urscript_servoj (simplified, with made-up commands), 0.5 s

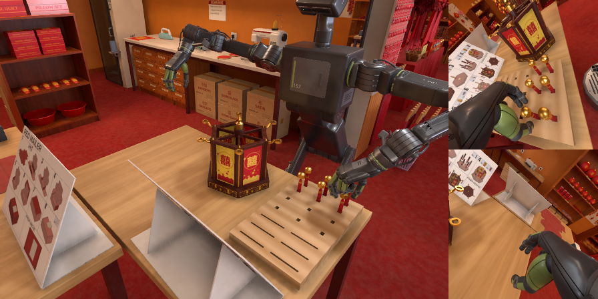R joints 138 80 -120 109 85 -71 30, 462 -396 266, 1 1 -100, 100 -1 1, 53, tips 15 13 124, 24 80 125, 6 81 125, -10 41 66, -22 39 60. L joints 87 81 -99 105 114 -50 -49, 419 334 73, 0 0 -100, -50 87 0, 37, tips 15 -21 124, 24 -72 125, 6 -73 125, -10 -40 66, -22 -39 60. Torso joints 408. Base. Camera 1169 531 626, -63 -59 -50, -68 73 0
right: servoj([2.4069, 1.3999, -2.0906, 1.9002, 1.4882, -1.2323, 0.5205])
right: rq_move(115)
right: set_thumb([0.015, 0.013, 0.124])
right: set_index([0.024, 0.080, 0.125])
right: set_middle([0.006, 0.081, 0.125])
right: set_ring([-0.010, 0.041, 0.066])
right: set_little([-0.022, 0.039, 0.060])
left: servoj([1.5150, 1.4132, -1.7326, 1.8240, 1.9839, -0.8744, -0.8477])
left: rq_move(158)
left: set_thumb([0.015, -0.021, 0.124])
left: set_index([0.024, -0.072, 0.125])
left: set_middle([0.006, -0.073, 0.125])
left: set_ring([-0.010, -0.040, 0.066])
left: set_little([-0.022, -0.039, 0.060])
set_torso([0.408])
set_base([0.000, 0.000, 0.0000])

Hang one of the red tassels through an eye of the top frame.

right: set_index([0.024, 0.081, 0.125])
right: set_little([-0.021, 0.039, 0.059])
left: servoj([1.5128, 1.4134, -1.7330, 1.8233, 1.9843, -0.8725, -0.8497])
left: rq_move(250)
left: set_thumb([0.016, -0.041, 0.121])
left: set_index([0.023, -0.059, 0.124])
left: set_middle([0.006, -0.058, 0.123])
left: set_ring([-0.010, -0.040, 0.064])
left: set_little([-0.021, -0.039, 0.058])
set_base([0.000, 0.000, -0.0001])
